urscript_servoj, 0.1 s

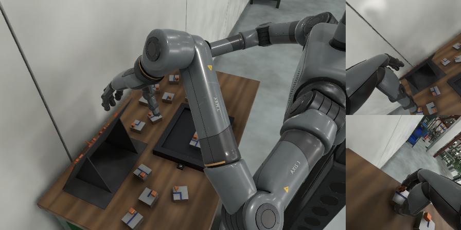R joints 43 47 -54 86 36 -108 131, 596 -338 24, 0 0 -100, -5 -100 0, 42, tips 17 16 123, 26 75 124, 6 75 124, -13 40 65. L joints 21 75 16 126 75 -99 37, 493 353 375, 0 0 -100, -100 0 0, 96, tips 17 13 122, 29 -106 123, 6 -107 125, -18 -107 121. Torso joints 689. Base. Camera 194 770 836, 30 -65 -70, -91 -41 -1
servoj([0.7469, 0.8244, -0.9375, 1.4991, 0.6252, -1.8814, 2.2909]) # right
rq_move(144) # right
set_thumb([0.017, 0.016, 0.123]) # right
set_index([0.026, 0.075, 0.124]) # right
set_middle([0.006, 0.075, 0.124]) # right
set_ring([-0.013, 0.040, 0.065]) # right
servoj([0.3722, 1.3084, 0.2843, 2.2062, 1.3173, -1.7344, 0.6376]) # left
rq_move(0) # left
set_thumb([0.017, 0.013, 0.122]) # left
set_index([0.029, -0.106, 0.123]) # left
set_middle([0.006, -0.107, 0.125]) # left
set_ring([-0.018, -0.107, 0.121]) # left
set_torso([0.689])
set_base([0.000, 0.000, 0.0000])

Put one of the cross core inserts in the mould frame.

servoj([0.7498, 0.8307, -0.9269, 1.5172, 0.6290, -1.9011, 2.2899]) # right
rq_move(184) # right
set_thumb([0.021, 0.058, 0.109]) # right
set_index([0.024, 0.052, 0.119]) # right
set_middle([0.006, 0.055, 0.118]) # right
set_ring([-0.013, 0.040, 0.062]) # right
servoj([0.3692, 1.3073, 0.2890, 2.2081, 1.3177, -1.7358, 0.6372]) # left
set_base([0.000, 0.000, 0.0003])
